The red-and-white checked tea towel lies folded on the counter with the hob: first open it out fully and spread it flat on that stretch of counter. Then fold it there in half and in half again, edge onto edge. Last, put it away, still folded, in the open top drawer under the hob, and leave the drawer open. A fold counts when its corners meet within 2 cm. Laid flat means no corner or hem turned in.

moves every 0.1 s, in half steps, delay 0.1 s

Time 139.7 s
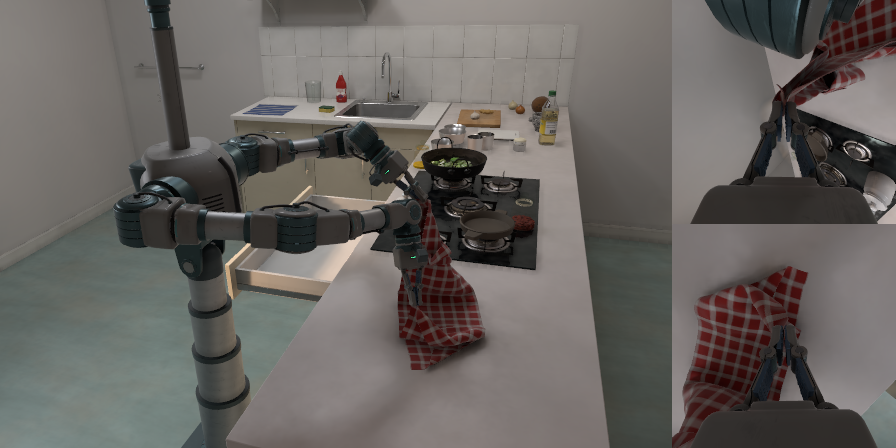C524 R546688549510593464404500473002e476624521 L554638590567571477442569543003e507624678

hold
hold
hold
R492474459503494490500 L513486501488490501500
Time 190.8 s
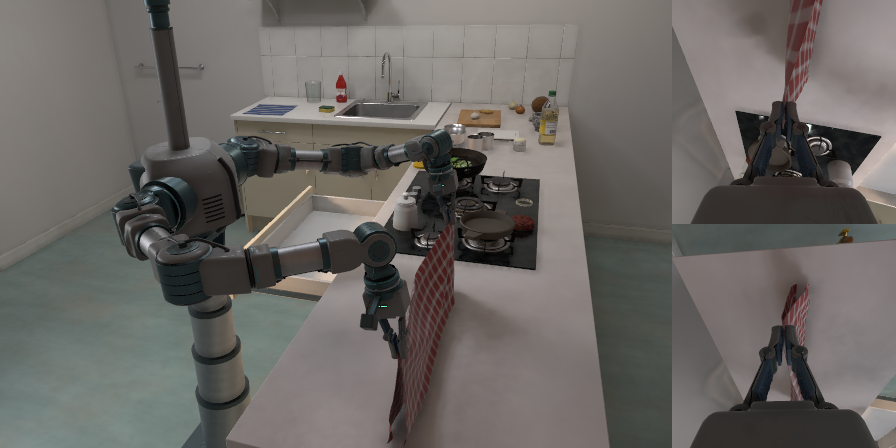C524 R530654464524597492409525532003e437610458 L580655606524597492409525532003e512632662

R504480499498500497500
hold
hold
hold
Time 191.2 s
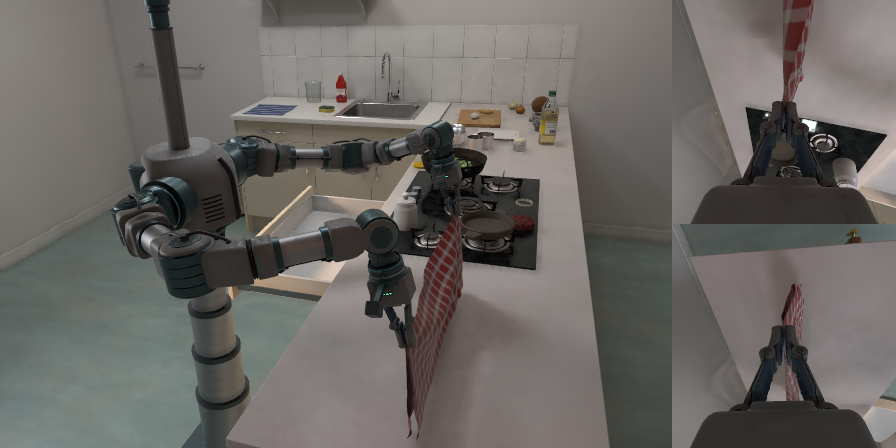C524 R531654464524597491409526532003e437609458 L581655606524597491409526532003e512631662

hold
hold
R496498501
hold
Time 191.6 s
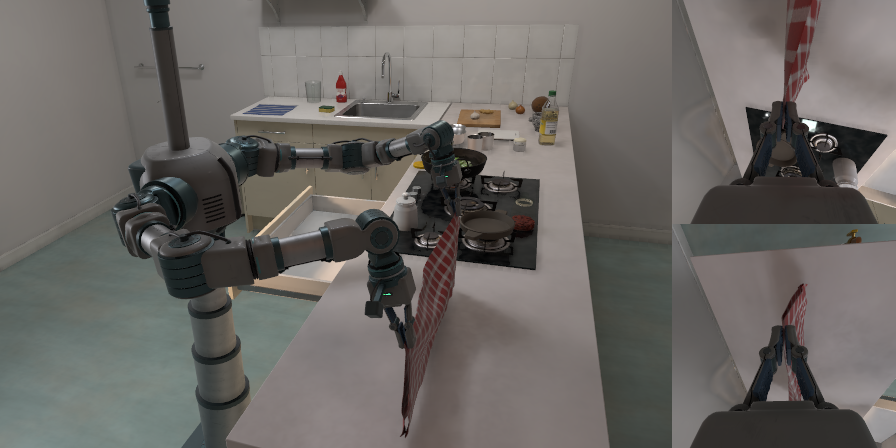C524 R531654464524597491409526532003e437609458 L581655606524597491409526532003e512631662

hold
hold
hold
hold
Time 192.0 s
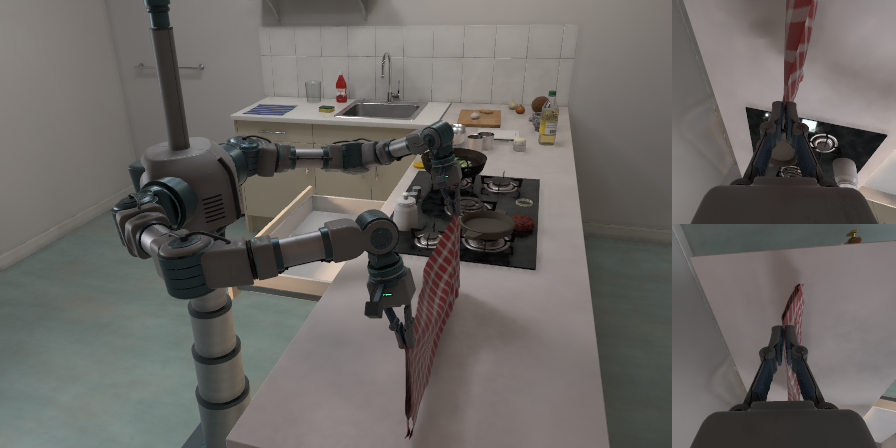C524 R531654464524597491409526532003e437609458 L581655606524597491409526532003e512631662

hold
L498496501
R496496501 L497496502
R479516505500500497500 L480516507499500498500
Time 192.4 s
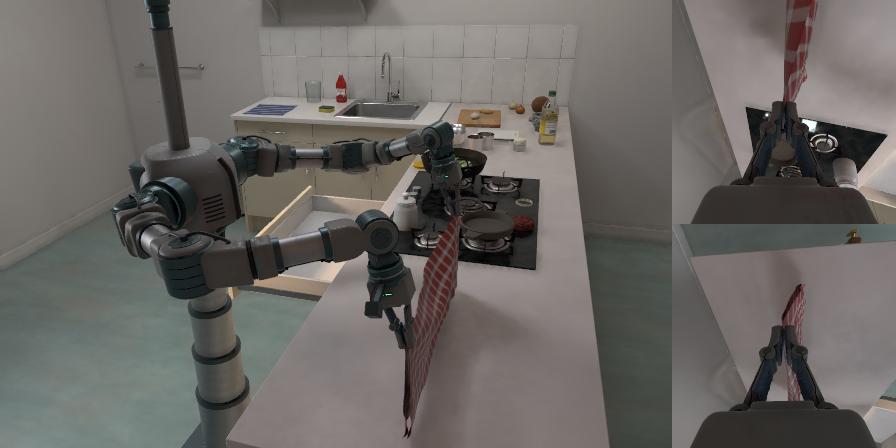C524 R530654464525597491409526532003e437609458 L580655606525597491409526532003e512631662

R459542512499500496500 L459542515499500496500
R437554519498500494500 L438554521498500494500
R422550525497500492500e438518466 L425550526497500492500
R419548528496500491500 L419550528496500491500
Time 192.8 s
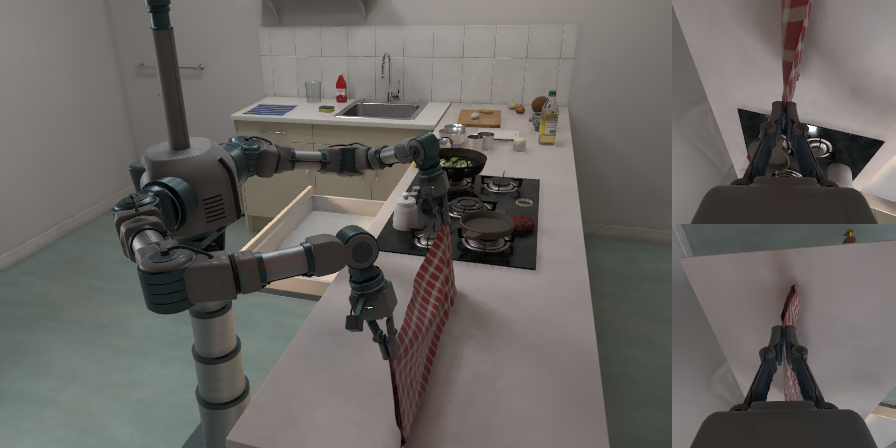C524 R517666468529595489410531531003e425613451 L567666611530595490410532531003e506639675

R419550528498500491500 L419554528497500492500
R423558527498500491500 L422558525497500492500
R426564524498500491500 L426562524497500492500
R429564525497500490500 L428566523496500491500
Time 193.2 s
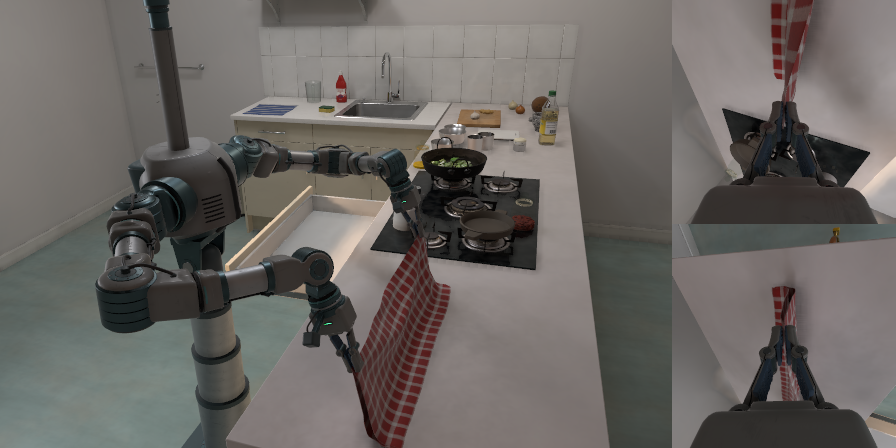C524 R502678473535593488413538531003e410619446 L553678616536593488413538530003e495643691

R431564524496500491500 L428568523496500491500
R431566524496500491500 L429566522496500491500
R431566524497500490500 L431566524496500491500
R429566522497500490500 L431566524496500491500
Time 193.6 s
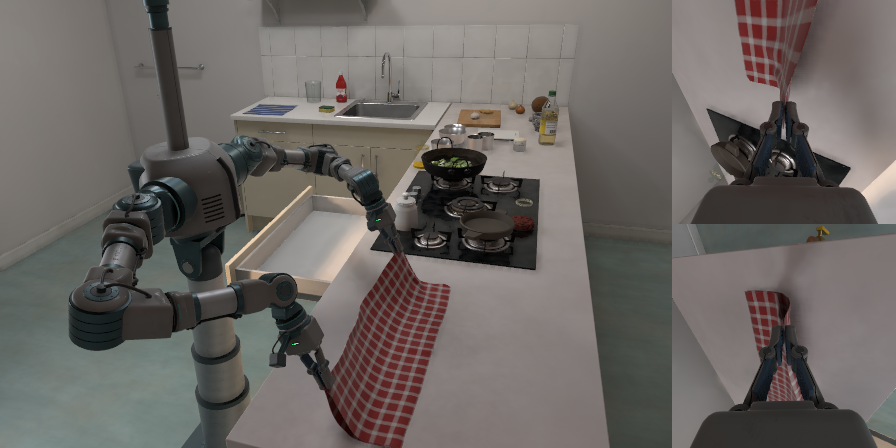C524 R486694479544589485416546530003e398625444 L536695622544589485416546529003e483644703

R429562522497500490500 L428562523496500491500
R434552521497500492500 L434552521497502492500
R441540521 L443540520
R447530519e480504500 L446532517
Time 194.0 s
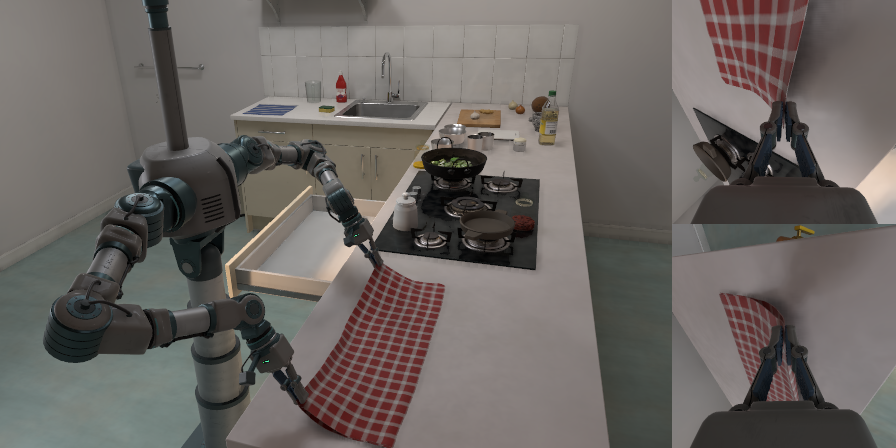C524 R472705484548586483419550529003e390630444 L523706626548586483419551528003e474642710

R446526517 L444526519
R444522519 L444522519501500502500
R440522519500500500537 L443520520501500502537
R458512514 L458514514
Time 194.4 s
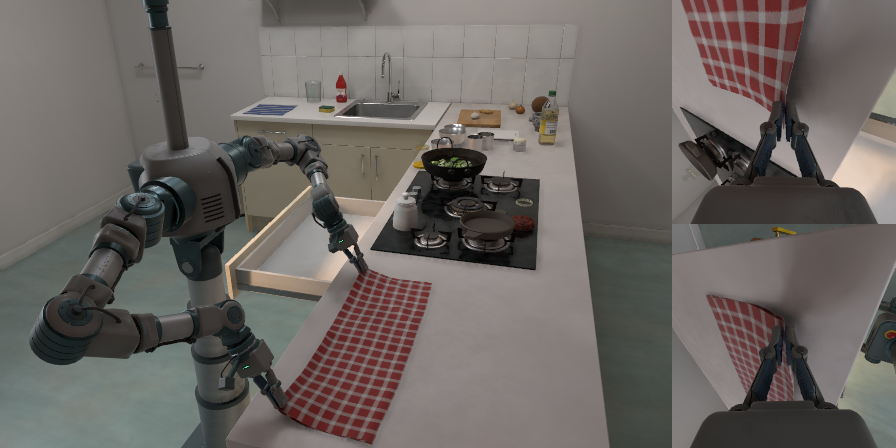C524 R461710488548586483419550529006e384630445 L511711630547587483418550529011e470639713

R482502506 L482502506
hold
R500496500 L500496500
hold
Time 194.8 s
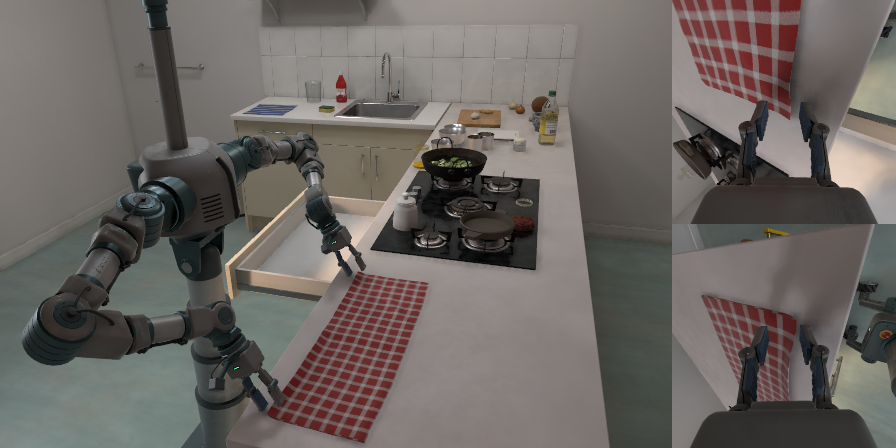C524 R460710488547586483419550529040e383631445 L510711631547587483418550528040e469638714

hold
hold
L498496501
hold
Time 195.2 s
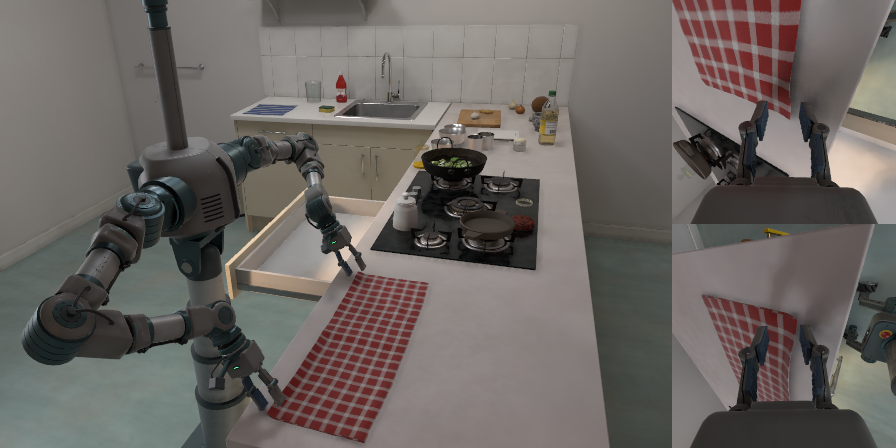C524 R460710488547586483419550529040e383630445 L510711631547587483418550529040e469638714

hold
hold
R500496500
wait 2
R496484501504500512503 L496482501504498512503
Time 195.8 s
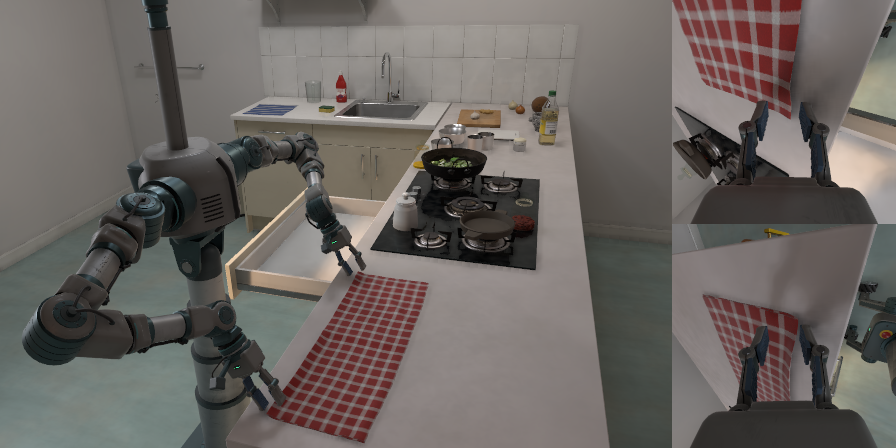C524 R460710488547586483419550529040e383630445 L510711631547587483418550529040e469638714

R494468502509500526505 L494466502508498524504
R501462504511500529500 L500458497510500527500
R511464505511500529500 L507462490510502530500
R531464505511502529500 L522464476510502530500
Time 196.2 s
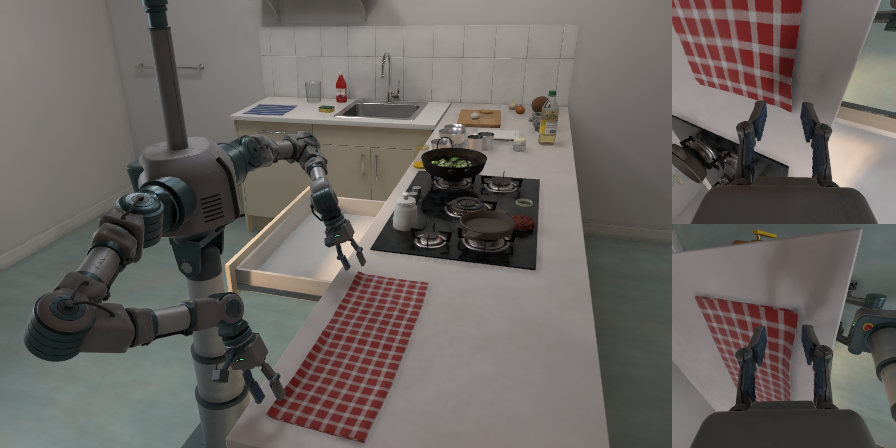C524 R460704489532594489412534532045e386627444 L510704630533594489411534531044e473638711

R551464505511506529500 L538464467510502527500
R566468506510508527500e595484505 L552466456509502526500
R574470505508508524500 L558470450509504526500
R576472506508508521500 L561470448508504524500
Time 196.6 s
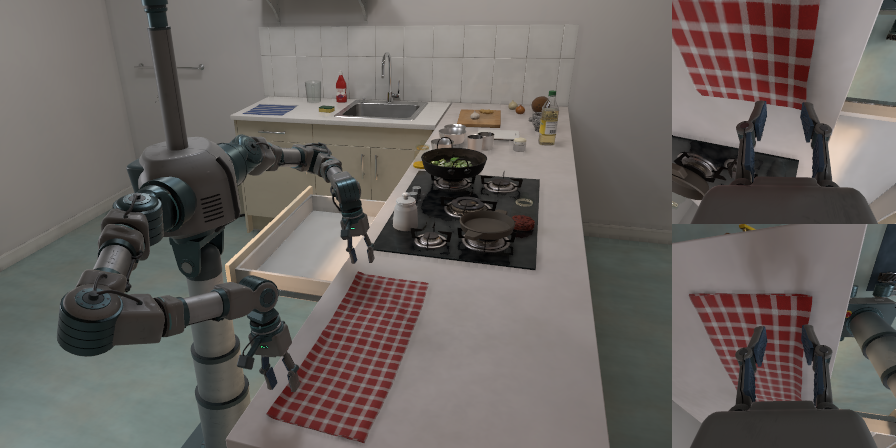C524 R472698489512599496408513537045e405624445 L519698622512599495407513534044e487648697

R569474506510508520500 L556472451507502520500
R541482505 L532482469505502511500
R511490502 L507492490
R496496501500500500500
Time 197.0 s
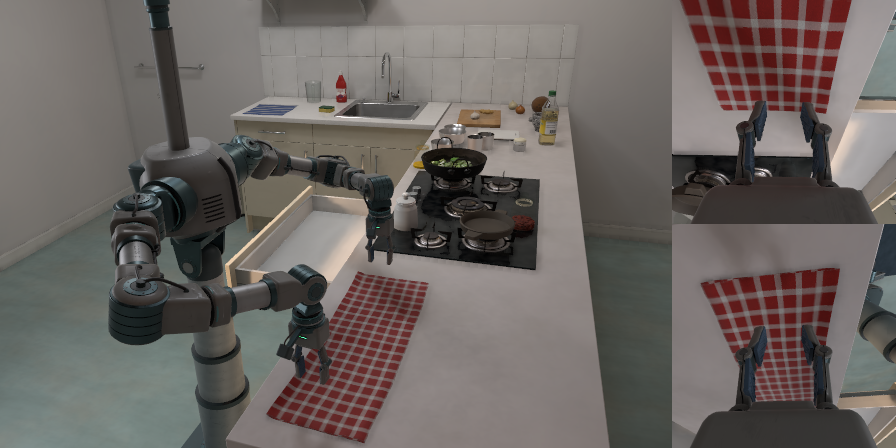C524 R485694490500600500409500541045e417624448 L529694614499600500407499536044e495651686

hold
hold
hold
hold
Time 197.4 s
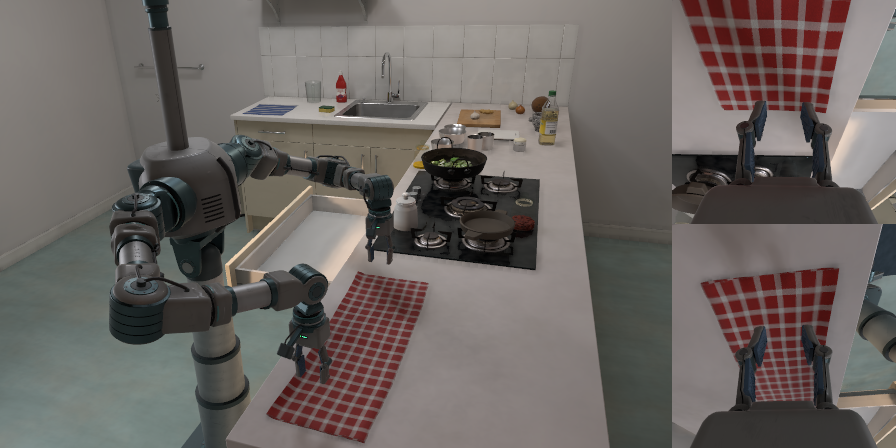C524 R484694490500600501409500541045e417624448 L529693614500600500407500536044e495651686

L498498501
R496496501 L498500501
hold
hold
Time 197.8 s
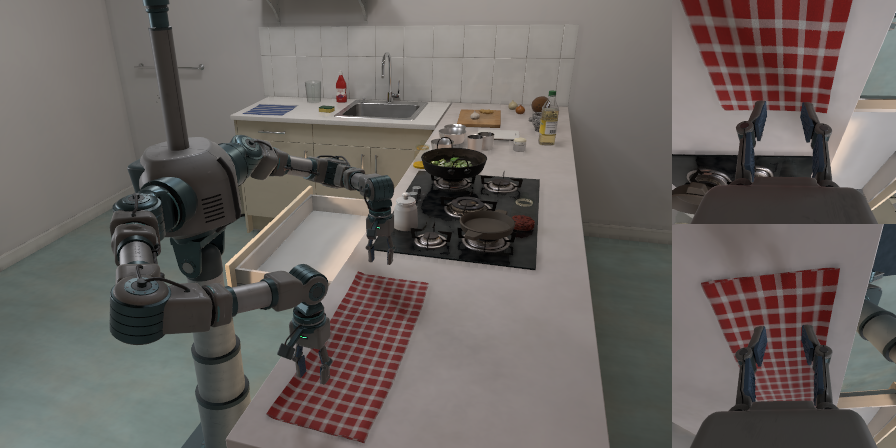C524 R484694490500600501409500541045e417624448 L529694614500600500407500536044e495651686

hold
R495496524500514497504 L507496475498514501505
R492494546502528496508 L518494450497530502509
R490494554504534495500 L523492441496536505500
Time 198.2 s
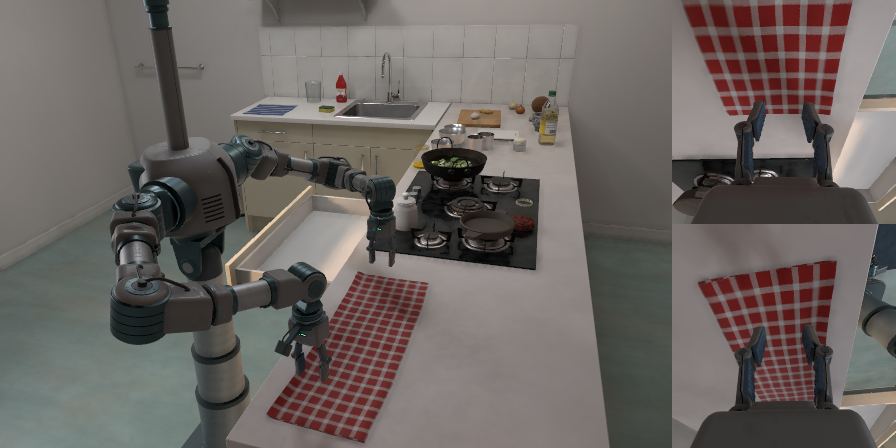C524 R483693495501600501414501550053e418624448 L531694609499600499411500546053e498652681

R492494553504536495503 L523492441496538505503
R492494553505536496500 L522492442495538504500
R490494554505534496504e524500509 L520492443496536501504
R490494554504534495500 L520494443496536501500
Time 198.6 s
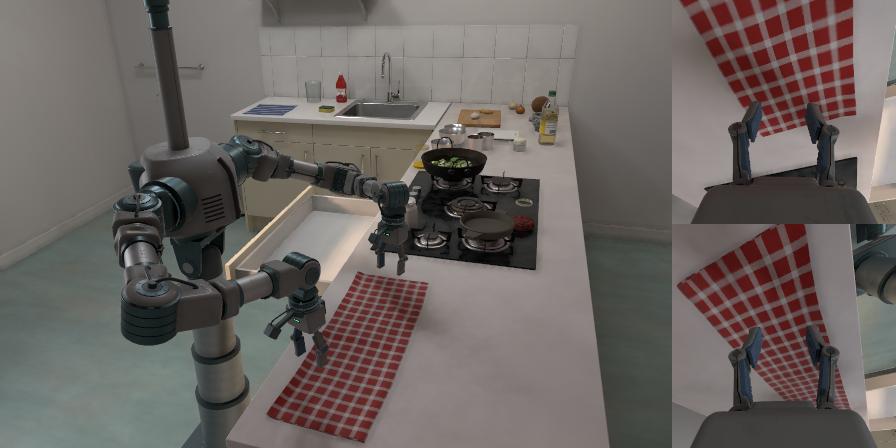C524 R482693507506600503432502574060e422625450 L537693594494600497430498571060e504652668

R492494553504534495504 L519494441495536504504
R492494553506534495500 L519492441495536504500
R494496552506534495503 L516494444495538504503
R494498552504536495500 L513498446496536501500
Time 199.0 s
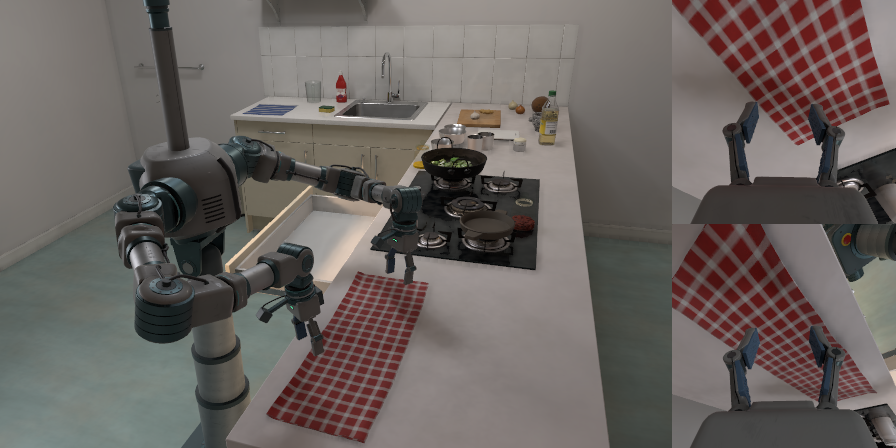C524 R481692517510599504451501587067e427626452 L540692583489599496450498586067e509651655

R496498552504536495503 L511498447496536501503
R497498554504534495500 L508498447497536502500
R500500557504534495500 L506498441497536502500
R503502562502536496500e556512539 L500502436497536502500
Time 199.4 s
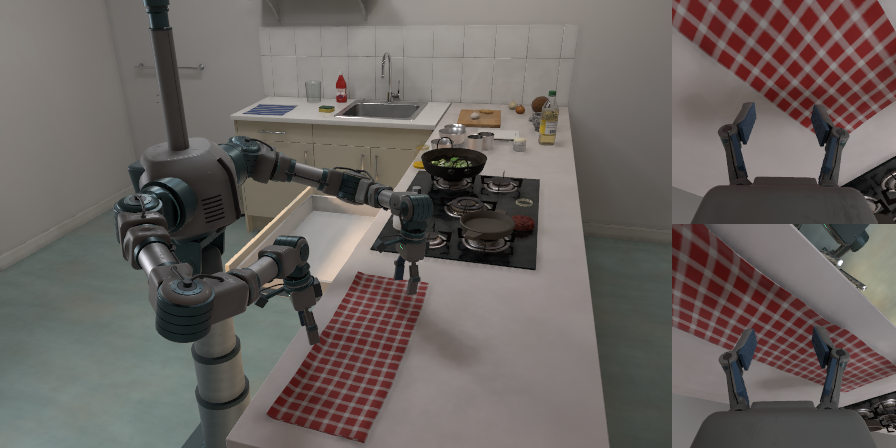C524 R481692529514599503475500597070e435630457 L543693571486599497475499597070e511648642

R507504567500538497500 L497506432498536504500
R509506570499538496500 L493508433500538503500
R511510569501536494500 L487510435500538503500
R513510568501536494500 L483510436500536503500
